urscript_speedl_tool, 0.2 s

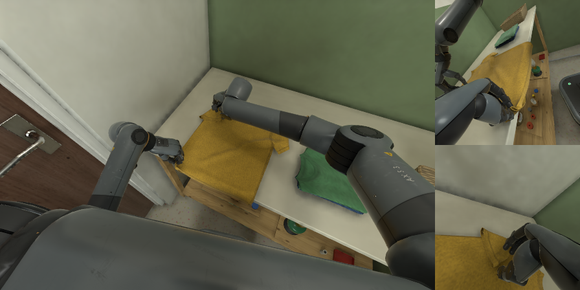R 14 565 535, 0 100 0, -40 0 92, 34, tips 17 22 124, 26 72 125, 6 72 124, -15 72 121. L -170 596 306, 0 100 0, -97 0 -24, 0, tips 17 -43 124, 25 -60 124, 6 -55 127, -13 -51 121. Base. Head 11 57. Camera 1401, 0 84 54, 100 0 0

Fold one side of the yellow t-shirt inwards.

speedl(in_tool([-0.002, 0.000, -0.001, 0.00, 0.00, 0.00]), a=5) # right
rq_move(164) # right
set_thumb([0.000, 0.000, 0.000]) # right
set_index([0.000, 0.000, 0.000]) # right
set_middle([0.000, 0.000, 0.000]) # right
set_ring([0.000, 0.000, 0.000]) # right
speedl(in_tool([0.000, 0.000, 0.000, 0.00, 0.00, 0.00]), a=5) # left
rq_move(255) # left
set_thumb([0.000, 0.000, 0.000]) # left
set_index([0.000, 0.000, 0.000]) # left
set_middle([0.000, 0.000, 0.000]) # left
set_ring([0.000, 0.000, 0.000]) # left
set_base([0.000, 0.000, 0.00])
set_head([0.00, 0.00])
